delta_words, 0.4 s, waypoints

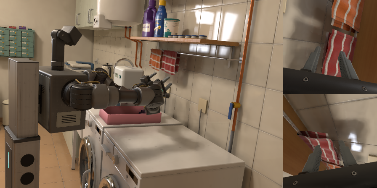R 200 231 1795, 60 -48 64, 41 87 27, 40. L 123 226 1943, 62 -48 62, -44 -87 -23, 41. Base. Camera 1375, 2 18 98, 100 -8 0

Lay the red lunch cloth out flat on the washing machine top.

R away 22 tipnear 1 cw 8 tipright 5 open 1 L right 22 up 2 away 24 tipnear 5 ccw 4 tipright 6 B500500500
